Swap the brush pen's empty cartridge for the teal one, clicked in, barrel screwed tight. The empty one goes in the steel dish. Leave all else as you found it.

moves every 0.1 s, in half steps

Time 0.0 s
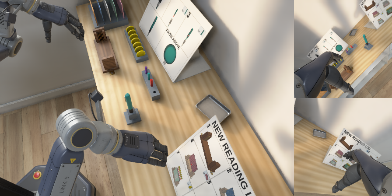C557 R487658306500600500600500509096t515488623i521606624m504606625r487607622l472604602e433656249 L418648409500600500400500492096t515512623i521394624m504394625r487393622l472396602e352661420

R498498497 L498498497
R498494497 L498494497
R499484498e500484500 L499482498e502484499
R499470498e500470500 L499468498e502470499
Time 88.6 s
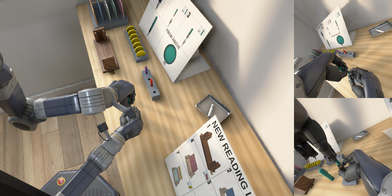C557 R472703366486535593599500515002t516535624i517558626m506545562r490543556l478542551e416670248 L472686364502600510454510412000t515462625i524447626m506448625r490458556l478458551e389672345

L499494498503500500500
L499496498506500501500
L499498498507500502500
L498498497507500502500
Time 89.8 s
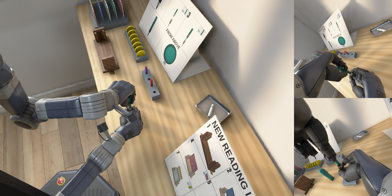C557 R472703366486535593599500515002t516535624i517558626m506545562r490543556l478542551e416670248 L472686364500599516454514412000t515462625i524447626m506448625r490458556l478458551e390672347

L498500497
L498500497
Rt504527488
hold
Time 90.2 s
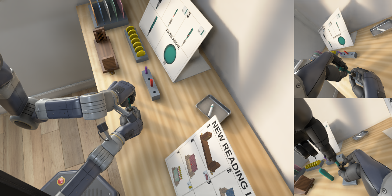C557 R472703366486535593599500515002t516535624i517558626m506545562r490543556l478542551e416670248 L472686364500599516454514412000t515462625i524447626m506448625r490458556l478458551e390672346

hold
hold
L498500497
L498502497
L499506498
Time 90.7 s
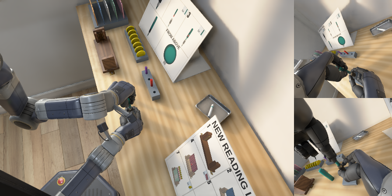C557 R472703366486535593599500515002t516535624i517558626m506545562r490543556l478542551e416670248 L472687364500599516454514412000t515462625i524447626m506448625r490458556l478458551e389672346

L499506498
L499506498
L498508497
L498508497
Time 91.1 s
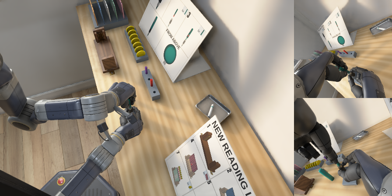C557 R472703366486535593599500515002t516535624i517558626m506545562r490543556l478542551e416670248 L472688364500599516454514412000t515462625i524447626m506448625r490458556l478458551e388672345

L499506498
L499508498
L497510500
hold
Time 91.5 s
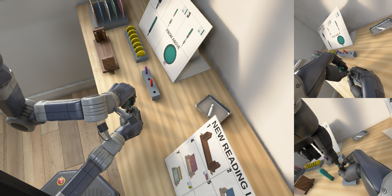C557 R472703366486535593599500515002t516535624i517559626m506545562r490543556l478542551e416670248 L472689365501599516454515412000t515461625i524447626m506448625r490458556l478458551e387672344

hold
L499504498
L499502496
L498500497
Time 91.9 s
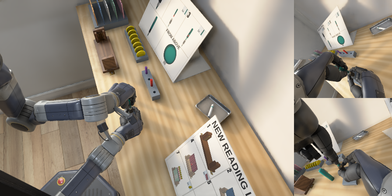C557 R472703366486535593599500515002t516535624i517559626m506545562r490543556l478542551e416670248 L472689365500599516454514412000t515462625i524447626m506448625r490458556l478458551e388672345

L498498497
hold
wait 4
L499498498
L499496498
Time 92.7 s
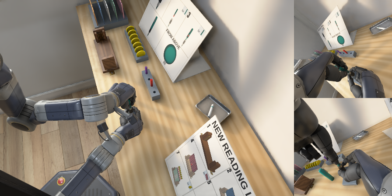C557 R472703366486535593599500515002t516535624i517559626m506545562r490543556l478542551e416670248 L472689364500599516454514412000t515462625i524447626m506448625r490458556l478458551e388672345

hold
L498496497
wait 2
L499496498
hold
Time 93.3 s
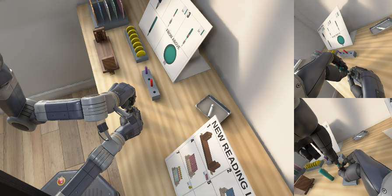C557 R472703366486535593599500515002t517535624i517559626m506545562r490543556l478542551e416670248 L472689364500599516454514412000t515462625i524447626m506448625r490458556l478458551e388672345

hold
Lt501492497m500503498
L499498498500498500500t500497498i499500499m500498499r500500502l500501501
Lt500507499i501491500m501489500r500502506l500501502
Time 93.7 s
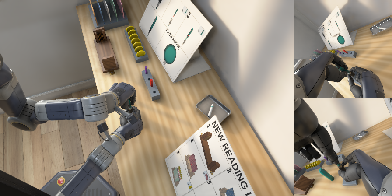C557 R472703366486535593599500515002t517535624i517559626m506545562r490543556l478542551e416670248 L472689365500599516455514412001t515462624i524446625m506447625r490458557l478459552e388672345

L498496497500498500500t500513500i500485500m500484501l501502507
Lt500514500i500486500m500485501r500501507
L498496497500502500500t500509500i499492500m500492500
L499484498t500503500r500500502l500501502
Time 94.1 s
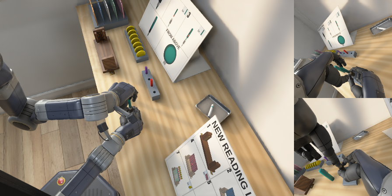C557 R472703366486535593599500515002t517535624i517559626m506545562r490543556l478542551e416670248 L472688365500599515454514412030t515476624i524431625m506431625r490459565l479460558e389672346

L499470498t500502500i500498500m500498500r500500502l500500501
L499458496t500505500i500495500m500495500l500500501
L498454497e534498532
L491464504498504501500
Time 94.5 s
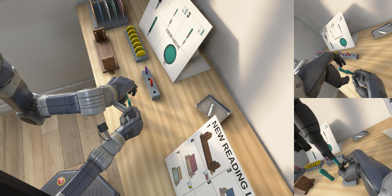C557 R472703366486535593599500515002t517535624i517559626m506545562r490543556l478542551e416670248 L472679365500599516454514412039t515480624i524426626m506426625r490460566l479461559e394672350

L480480520494508502500
L473502540488514501500
L468520561487516500500
L473536575488516501500
